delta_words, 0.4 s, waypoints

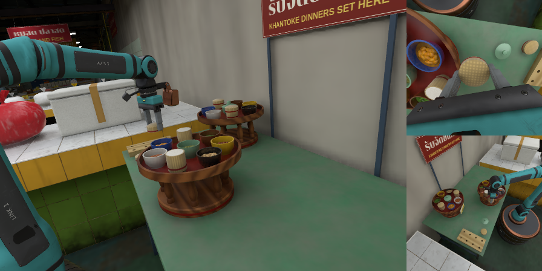R -225 241 921, -1 100 0, -70 -1 72, 63. Base. Camera 465, -4 31 95, 99 13 0

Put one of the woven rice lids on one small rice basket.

R right 77 up 27 near 35 tipaway 0 close 10 B500500500
